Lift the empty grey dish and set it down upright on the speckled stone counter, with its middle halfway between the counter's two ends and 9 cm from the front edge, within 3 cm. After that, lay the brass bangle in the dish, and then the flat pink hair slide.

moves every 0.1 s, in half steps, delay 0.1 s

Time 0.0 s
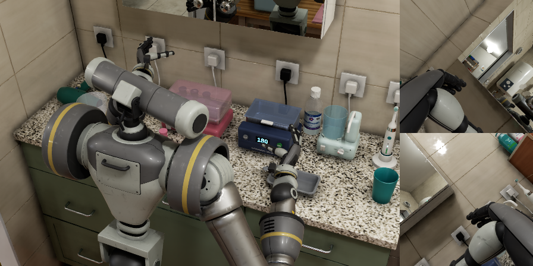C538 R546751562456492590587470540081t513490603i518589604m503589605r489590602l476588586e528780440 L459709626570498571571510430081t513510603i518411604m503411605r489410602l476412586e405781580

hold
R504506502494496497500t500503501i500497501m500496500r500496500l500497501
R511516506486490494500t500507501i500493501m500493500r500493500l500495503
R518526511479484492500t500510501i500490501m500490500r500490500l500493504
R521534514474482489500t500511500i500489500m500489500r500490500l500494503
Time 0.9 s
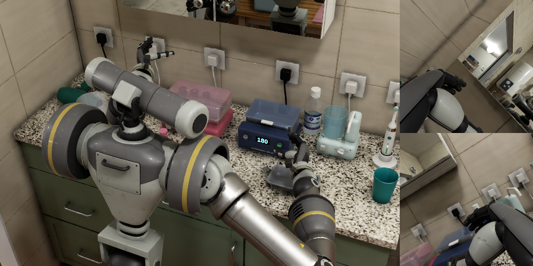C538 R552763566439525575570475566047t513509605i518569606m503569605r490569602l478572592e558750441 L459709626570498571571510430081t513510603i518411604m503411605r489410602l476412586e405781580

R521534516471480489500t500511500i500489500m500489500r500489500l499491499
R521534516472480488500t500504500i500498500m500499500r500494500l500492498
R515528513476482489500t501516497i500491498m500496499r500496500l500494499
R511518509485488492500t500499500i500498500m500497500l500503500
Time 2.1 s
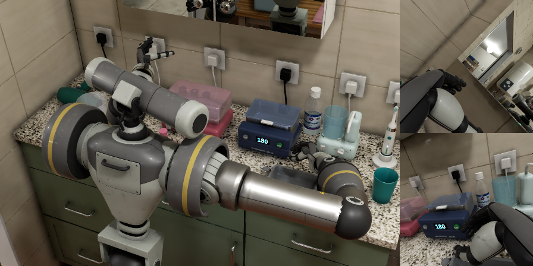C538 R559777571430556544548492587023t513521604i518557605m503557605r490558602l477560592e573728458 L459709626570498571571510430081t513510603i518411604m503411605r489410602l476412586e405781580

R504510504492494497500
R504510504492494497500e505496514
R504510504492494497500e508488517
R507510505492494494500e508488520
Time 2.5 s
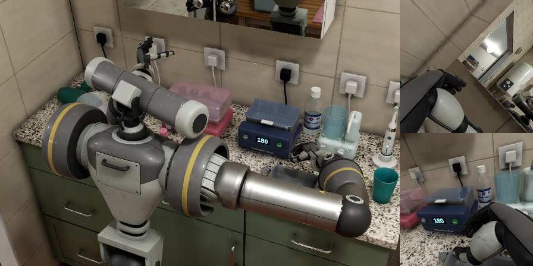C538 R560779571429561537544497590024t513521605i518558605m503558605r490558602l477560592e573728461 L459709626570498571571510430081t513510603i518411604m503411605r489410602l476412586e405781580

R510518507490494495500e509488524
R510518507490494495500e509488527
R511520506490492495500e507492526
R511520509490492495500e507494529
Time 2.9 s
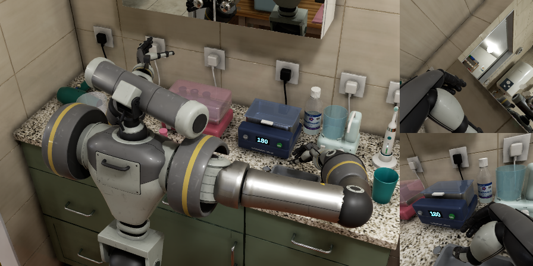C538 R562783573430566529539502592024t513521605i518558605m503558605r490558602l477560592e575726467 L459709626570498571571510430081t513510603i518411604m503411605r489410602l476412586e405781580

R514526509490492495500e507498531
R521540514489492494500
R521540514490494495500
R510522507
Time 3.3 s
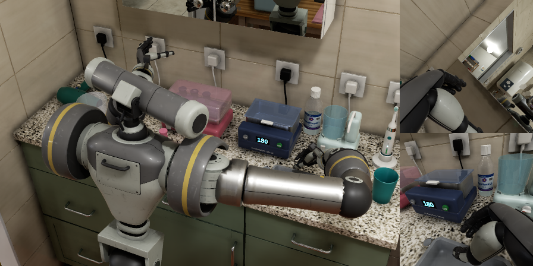C538 R566791575431570520534507594024t513521605i518558605m503558605r490558602l477560592e576727475 L459709626570498571571510430081t513510603i518411604m503411605r489410602l476412586e405781580

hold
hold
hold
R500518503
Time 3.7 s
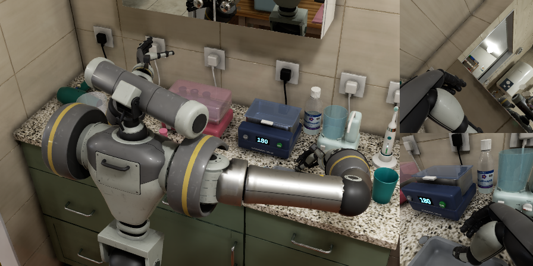C538 R566791575431570519534508594024t513521605i518558605m503558605r490558602l477560592e576727475 L459709626570498571571510430081t513510603i518411604m503411605r489410602l476412586e405781580

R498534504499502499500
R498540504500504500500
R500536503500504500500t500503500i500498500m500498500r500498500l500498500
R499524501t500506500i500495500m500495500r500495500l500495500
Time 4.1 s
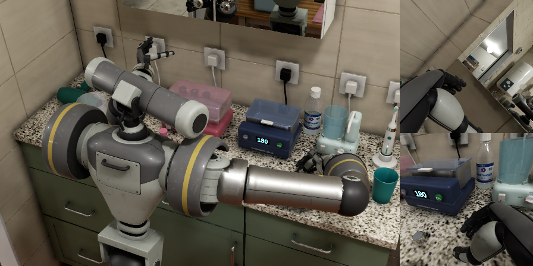C538 R566799576432570520536508593023t513521605i518557605m503557605r490558602l477560592e576731478 L459709626570498571571510430081t513510603i518411604m503411605r489410602l476412586e405781580

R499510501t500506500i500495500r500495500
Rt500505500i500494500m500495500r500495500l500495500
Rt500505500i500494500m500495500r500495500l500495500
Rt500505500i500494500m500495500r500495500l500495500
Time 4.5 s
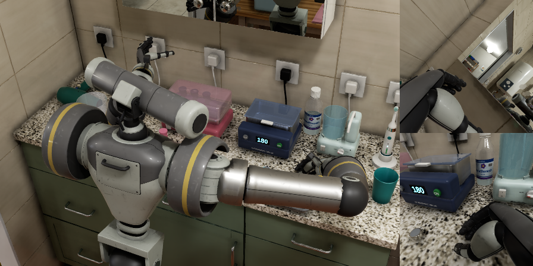C538 R566800576432570520536508593010t513528605i518550606m503551605r490551602l477553592e576731478 L459709626570498571571510430081t513510603i518411604m503411605r489410602l476412586e405781580

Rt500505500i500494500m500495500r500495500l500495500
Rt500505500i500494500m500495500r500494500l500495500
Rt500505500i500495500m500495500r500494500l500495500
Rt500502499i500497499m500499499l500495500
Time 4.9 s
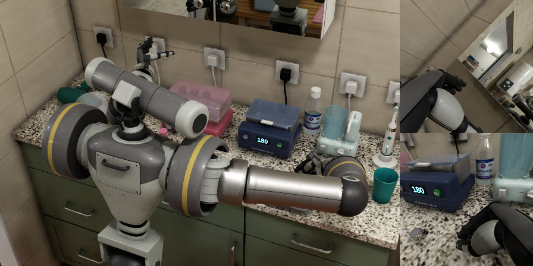C538 R566800576432570520536508593000t513533605i518544606m503545606r490545603l477547592e576731478 L459709626570498571571510430081t513510603i518411604m503411605r489410602l476412586e405781580

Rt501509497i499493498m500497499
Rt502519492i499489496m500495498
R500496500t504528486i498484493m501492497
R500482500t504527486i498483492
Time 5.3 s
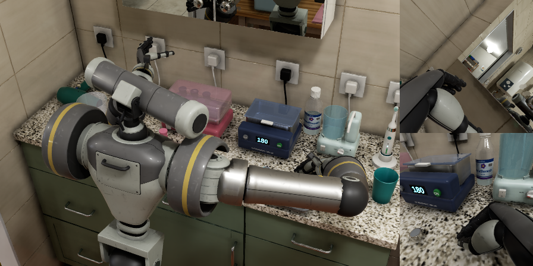C538 R566800576432570520536508593000t512539603i519542606m503542605r490542602l477544592e576731478 L459709626570498571571510430081t513510603i518411604m503411605r489410602l476412586e405781580

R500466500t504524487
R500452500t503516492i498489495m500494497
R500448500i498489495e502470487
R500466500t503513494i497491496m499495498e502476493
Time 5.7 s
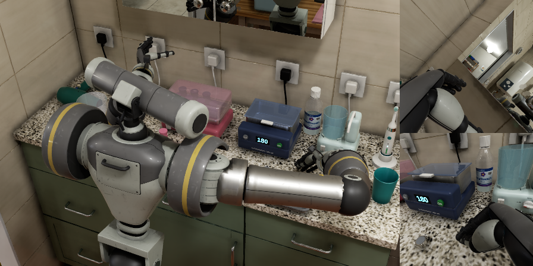C538 R566791576432571521536508593000t512542602i521539604m504543605r490542602l477544592e577726476 L459709626570498571571510430081t513510603i518411604m503411605r489410602l476412586e405781580

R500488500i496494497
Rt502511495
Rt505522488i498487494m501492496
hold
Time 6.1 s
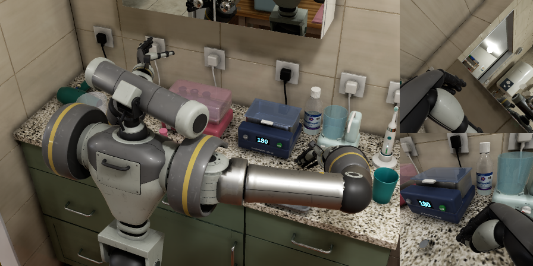C538 R566789576432570520536508593000t511543602i518539605m502543605r490542602l477544592e577725475 L459709626570498571571510430081t513510603i518411604m503411605r489410602l476412586e405781580

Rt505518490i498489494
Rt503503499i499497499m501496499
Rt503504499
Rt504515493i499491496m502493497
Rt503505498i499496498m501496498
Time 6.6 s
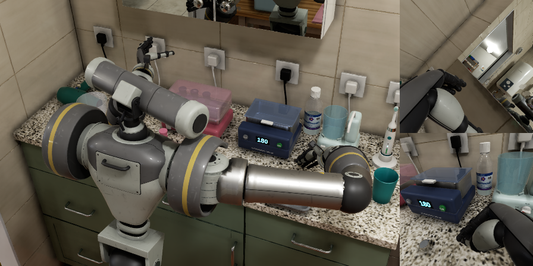C538 R566789576432570520536508593000t510542603i518540605m502543606r490542602l477544592e577725475 L459709626570498571571510430081t513510603i518411604m503411605r489410602l476412586e405781580

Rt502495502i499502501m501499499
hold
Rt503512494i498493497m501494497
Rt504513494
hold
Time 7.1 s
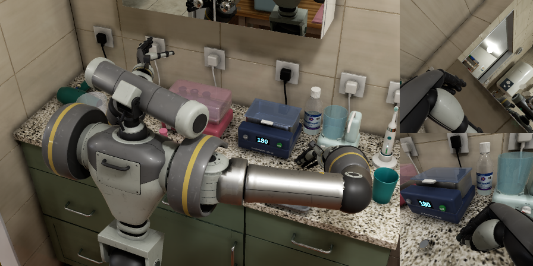C538 R566789576432570520536508593000t510542603i517540605m503544606r490542602l477544592e577725475 L459709626570498571571510430081t513510603i518411604m503411605r489410602l476412586e405781580

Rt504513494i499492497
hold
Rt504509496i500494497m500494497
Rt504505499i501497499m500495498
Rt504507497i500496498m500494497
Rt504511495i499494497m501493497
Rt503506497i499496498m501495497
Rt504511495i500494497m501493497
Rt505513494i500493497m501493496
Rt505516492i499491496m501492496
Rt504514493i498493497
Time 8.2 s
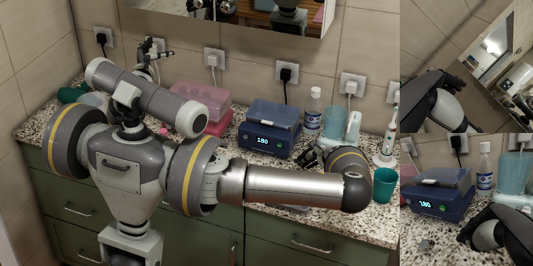C538 R566789576432570520536508593000t511543602i518538604m502543606r490542602l477544592e577725475 L459709626570498571571510430081t513510603i518411604m503411605r489410602l476412586e405781580

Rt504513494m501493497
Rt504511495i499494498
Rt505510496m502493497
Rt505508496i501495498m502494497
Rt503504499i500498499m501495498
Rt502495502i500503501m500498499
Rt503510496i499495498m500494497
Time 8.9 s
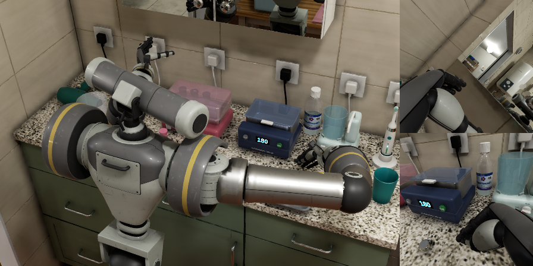C538 R566789576432570520536508593000t511542603i518539604m503544606r490542602l477544592e577725475 L459709626570498571571510430081t513510603i518411604m503411605r489410602l476412586e405781580

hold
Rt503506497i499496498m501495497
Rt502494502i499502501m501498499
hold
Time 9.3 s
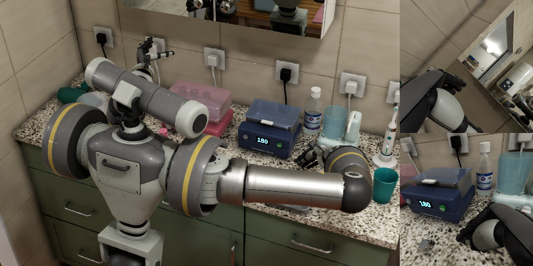C538 R566789576432570520536508593000t510542603i518539604m503544606r490542602l477544592e577725475 L459709626570498571571510430081t513510603i518411604m503411605r489410602l476412586e405781580

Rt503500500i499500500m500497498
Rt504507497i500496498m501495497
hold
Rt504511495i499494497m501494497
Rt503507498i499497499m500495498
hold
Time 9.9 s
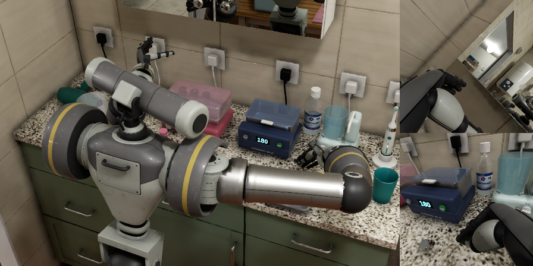C538 R566789576432570520536508593000t510541603i517538604m503544606r490542602l477544592e577725475 L459709626570498571571510430081t513510603i518411604m503411605r489410602l476412586e405781580

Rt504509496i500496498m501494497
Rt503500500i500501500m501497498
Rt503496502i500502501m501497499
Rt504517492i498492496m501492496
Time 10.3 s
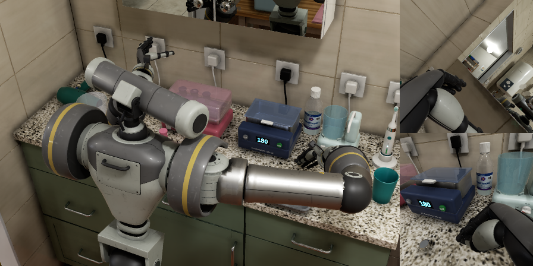C538 R566789576432570520536508593000t510542603i518539604m503544606r490542602l477544592e577725475 L459709626570498571571510430081t513510603i518411604m503411605r489410602l476412586e405781580

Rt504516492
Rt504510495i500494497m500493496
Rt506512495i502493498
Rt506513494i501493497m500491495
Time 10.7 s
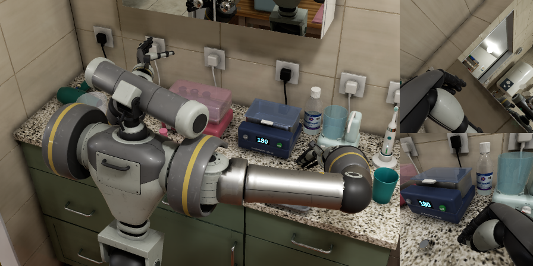C538 R566789576432570520536508593000t509542602i517538604m503545607r490542602l477544592e577725475 L459709626570498571571510430081t513510603i518411604m503411605r489410602l476412586e405781580

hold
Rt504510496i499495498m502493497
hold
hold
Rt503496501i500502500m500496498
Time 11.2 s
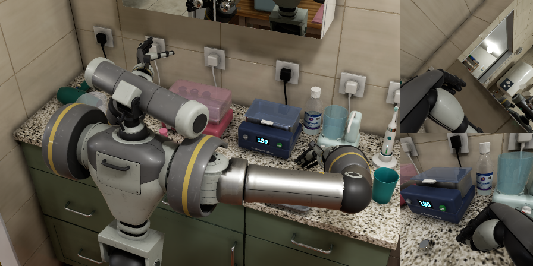C538 R566789576432570520536508593000t510543603i518539604m504545607r490542602l477544592e577725475 L459709626570498571571510430081t513510603i518411604m503411605r489410602l476412586e405781580

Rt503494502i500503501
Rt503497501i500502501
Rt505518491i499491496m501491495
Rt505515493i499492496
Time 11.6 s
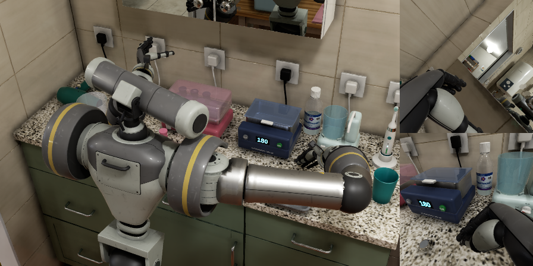C538 R566789576432570520536508593000t510542603i517539605m503545607r490542602l477544592e577725475 L459709626570498571571510430081t513510603i518411604m503411605r489410602l476412586e405781580

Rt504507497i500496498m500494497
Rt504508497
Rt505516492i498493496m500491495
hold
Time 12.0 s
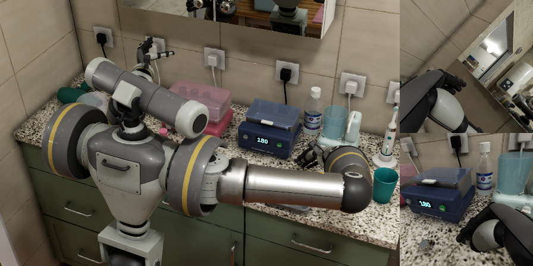C538 R566789576432570520536508593000t509543602i517538604m502545607r490542602l477544592e577725475 L459709626570498571571510430081t513510603i518411604m503411605r489410602l476412586e405781580

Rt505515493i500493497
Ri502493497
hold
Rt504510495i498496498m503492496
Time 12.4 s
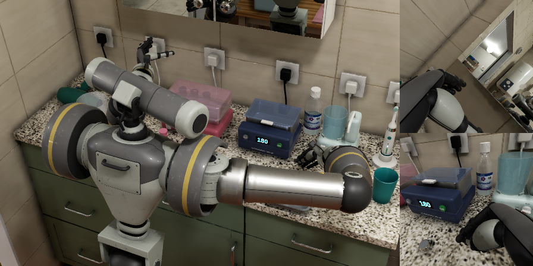C538 R566789576432570520536508593000t512546601i519536603m502542605r490542602l477544592e577725475 L459709626570498571571510430081t513510603i518411604m503411605r489410602l476412586e405781580

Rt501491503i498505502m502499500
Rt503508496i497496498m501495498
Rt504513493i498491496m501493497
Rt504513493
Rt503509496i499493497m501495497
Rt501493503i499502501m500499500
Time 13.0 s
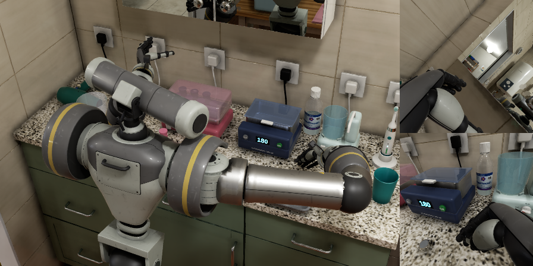C538 R566789576432570520536508593000t512546601i519539604m503542605r490542602l477544592e577725475 L459709626570498571571510430081t513510603i518411604m503411605r489410602l476412586e405781580

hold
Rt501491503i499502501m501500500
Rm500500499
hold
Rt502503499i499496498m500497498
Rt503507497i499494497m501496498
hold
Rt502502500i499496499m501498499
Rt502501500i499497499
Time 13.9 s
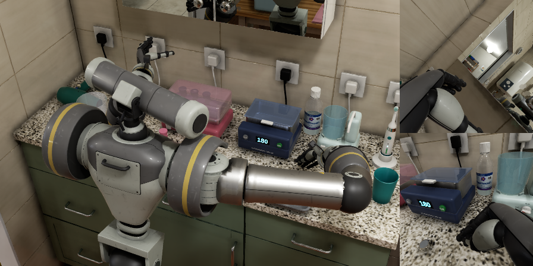C538 R566789576432570520536508593000t511545601i518540605m503541605r490542602l477544592e577725475 L459709626570498571571510430081t513510603i518411604m503411605r489410602l476412586e405781580

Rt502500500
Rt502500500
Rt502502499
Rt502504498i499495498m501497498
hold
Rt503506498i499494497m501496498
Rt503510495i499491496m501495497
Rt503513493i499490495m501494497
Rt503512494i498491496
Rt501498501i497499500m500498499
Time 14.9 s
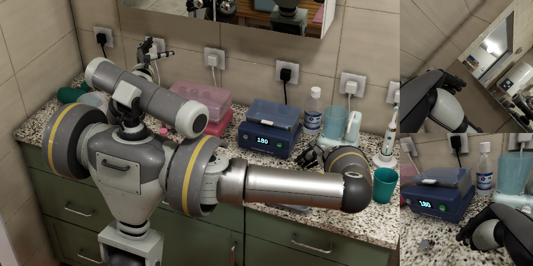C538 R566789576432570520536508593000t513547601i520538604m504542605r490542602l477544592e577725475 L459709626570498571571510430081t513510603i518411604m503411605r489410602l476412586e405781580

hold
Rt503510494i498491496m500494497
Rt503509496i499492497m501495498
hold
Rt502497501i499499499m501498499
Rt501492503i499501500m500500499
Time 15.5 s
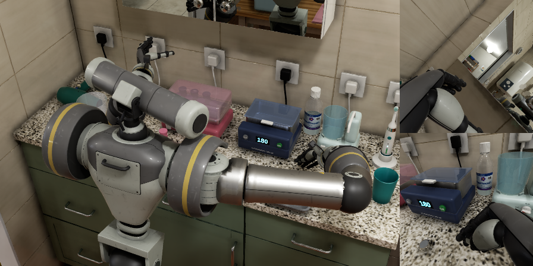C538 R566789576432570520536508593000t512546601i519540605m504542605r490542602l477544592e577725475 L459709626570498571571510430081t513510603i518411604m503411605r489410602l476412586e405781580

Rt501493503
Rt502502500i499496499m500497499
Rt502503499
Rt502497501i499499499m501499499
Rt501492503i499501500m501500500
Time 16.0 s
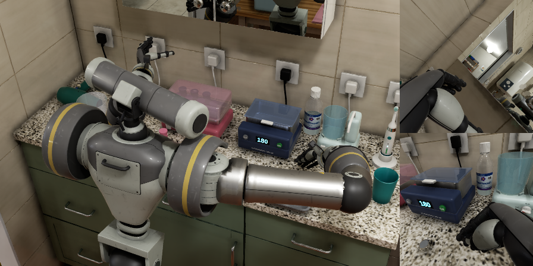C538 R566789576432570520536508593000t511545601i518540605m503542606r490542602l477544592e577725475 L459709626570498571571510430081t513510603i518411604m503411605r489410602l476412586e405781580

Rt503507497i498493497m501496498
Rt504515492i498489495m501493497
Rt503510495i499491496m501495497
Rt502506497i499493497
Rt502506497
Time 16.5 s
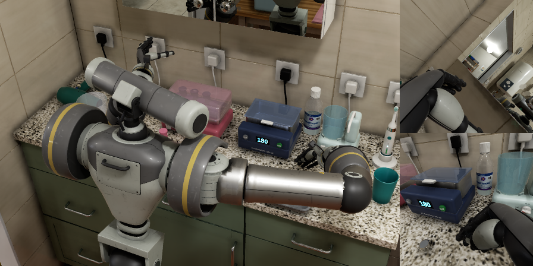C538 R566789576432570520536508593000t511547601i517540605m503542605r490542602l477544592e577725475 L459709626570498571571510430081t513510603i518411604m503411605r489410602l476412586e405781580

Rt502509496i497493497
Rt502510495i497492496m500495497
Rt502509495i498492496
R500500497t503507496
R491502478t503501499i500497499m501499499r500503500l500503500
R481504458t502487503i500508501m500508501r500507500l498509501
R477506445t501478503i500516501m500513500r500515500l500511500
R475508444t501477504i500516501l501512500
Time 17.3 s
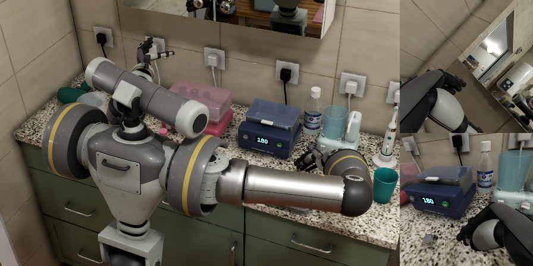C538 R563790570432571521536508593000t512546600i518541604m503544605r490547602l476549592e576724468 L459709626570498571571510430081t513510603i518411604m503411605r489410602l476412586e405781580

R477508448t501475505r500508500l501508499
R479506454500498500500i499510502m500507501r500503500l501505500
R487504471i499503500
R496502490r500501500l500501500
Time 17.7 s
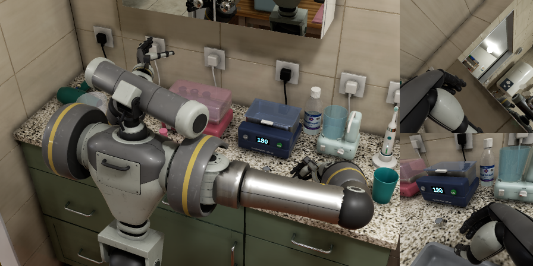C538 R559791559432571520536508593021t513522604i518557606m503556605r490557602l477559592e573723460 L459709626570498571571510430081t513510603i518411604m503411605r489410602l476412586e405781580

hold
hold
R500516500
R500534500
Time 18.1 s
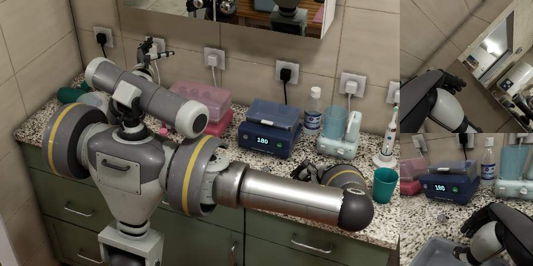C538 R558792559432571520536508593024t513521604i517557605m503557605r489558602l477560592e574723460 L459709626570498571571510430081t513510603i518411604m503411605r489410602l476412586e405781580

R501542501
R501536501t500501500i500498500m501498500r500498500l500498500
R500522500t500505500i500495500m501495500r500494500l500495500
R500508500m500495500l500495500
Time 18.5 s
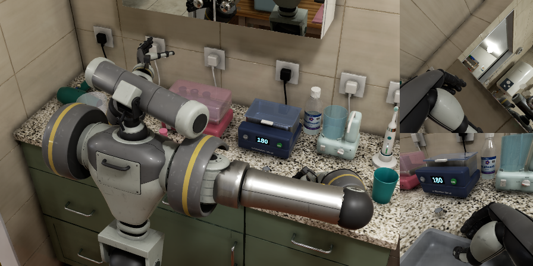C538 R559800559432570520535508593022t513521604i517556605m503557605r489557602l477559592e574726463 L459709626570498571571510430081t513510603i518411604m503411605r489410602l476412586e405781580

Ri500495500m500495500r500494500l500495500
Rt500503500i500495500m500495500r500494500l500495500
Rt500503500i500495500m500495500r500494500l500495500
Rt500504500i500495500m500494500r500494500l500494500
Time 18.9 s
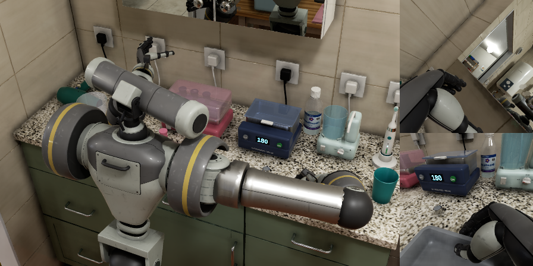C538 R559800559432571520535508593011t513526604i517550605m504550606r489549603l476552592e574726463 L459709626570498571571510430081t513510603i518411604m503411605r489410602l476412586e405781580

Rt500504500i500494500m500494500r500494500l500494500
Rt500504500i500494500m500494500l501494500
Rt500504500
Rt500501500i500498499m500499499
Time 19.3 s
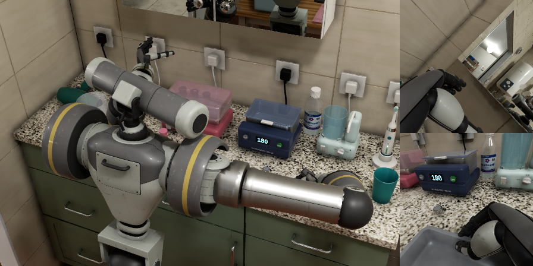C538 R558800559432571520535508593001t513530604i517545606m503543606r489543603l477545592e574726463 L459709626570498571571510430081t513510603i518411604m503411605r489410602l476412586e405781580

R500502500t501510496i500493497m500497498r500496500l500496500
R500498500t502521490i499488494m500495496l500496500
R500484500t503529485i499485493m501493496
R500466500i499486493r500498499
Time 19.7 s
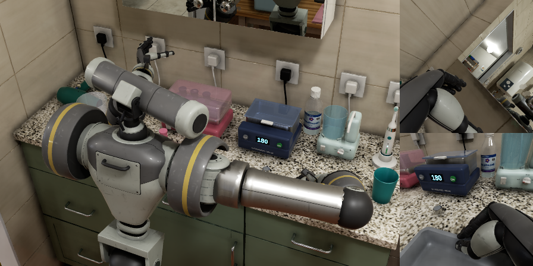C538 R559800559432571520536508593000t513531604i517542605m503541604r489540603l477541592e574725463 L459709626570498571571510430081t513510603i518411604m503411605r489410602l476412586e405781580

R499450499i500485493m501493497r501494497
R500446500t503527487i499483492
R500466500i499483492
R500488500
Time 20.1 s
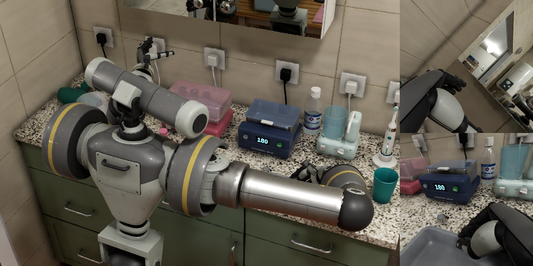C538 R558790559432571520536508593000t514533604i518543606m505541605r489538602l477540592e573723459 L459709626570498571571510430081t513510603i518411604m503411605r489410602l476412586e405781580

hold
hold
R481498518500494500500
R460494537500486500500e515494543
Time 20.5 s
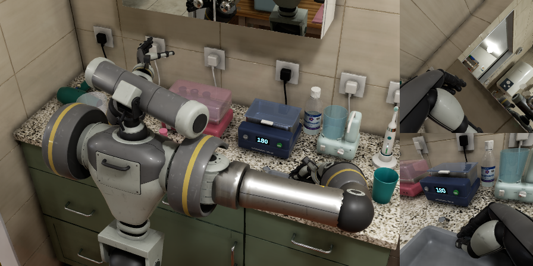C538 R558789559432571520535508593000t514533604i518543606m505541605r489538602l477540592e574723460 L459709626570498571571510430081t513510603i518411604m503411605r489410602l476412586e405781580

R448492547500480500500e517488560
R443488553500478500500e517486569
R438494551499480501500e514490571
R437494550500480500500
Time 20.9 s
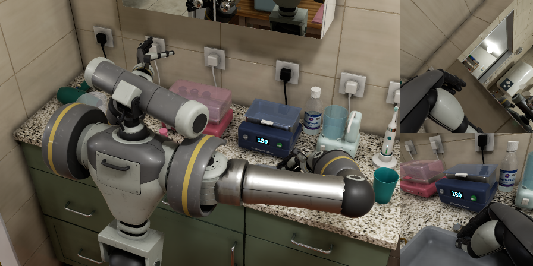C538 R546787569430570509521508597000t514533604i518543606m505541605r489538602l477540592e577721474 L459709626570498571571510430081t513510603i518411604m503411605r489410602l476412586e405781580

R437494550500482500500
R434494550500488500500
R430494548500498500500
R427496545500508500500t500526486m499492495
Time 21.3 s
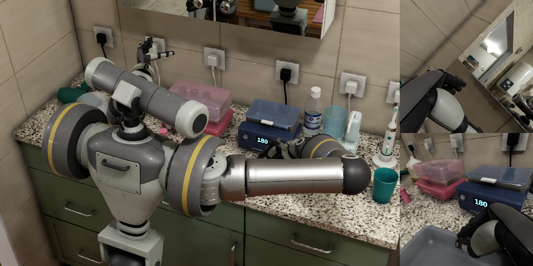C538 R531786579429570502510508599000t514533604i518543606m505541605r489538602l477540592e577716491 L459709626570498571571510430081t513510603i518411604m503411605r489410602l476412586e405781580

R425498542500514500500
R426498541500514500500
R426500541500514500500i498482491m502494497
R425500542500514500500e474486578
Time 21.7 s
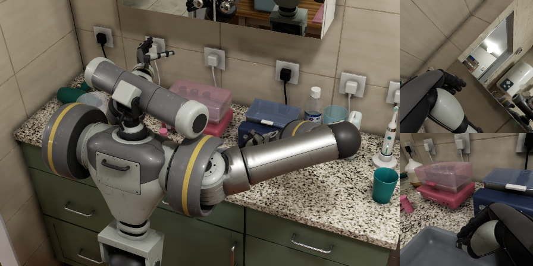C538 R515785589429570508519508598000t514533604i518543606m502540604r489537602l477540592e572706511 L459709626570498571571510430081t513510603i518411604m503411605r489410602l476412586e405781580

R423500541500512500500e473504574
R423500541500512500500e473514568
R423500543500514500500e472524564
R423500541500514500500e472534558
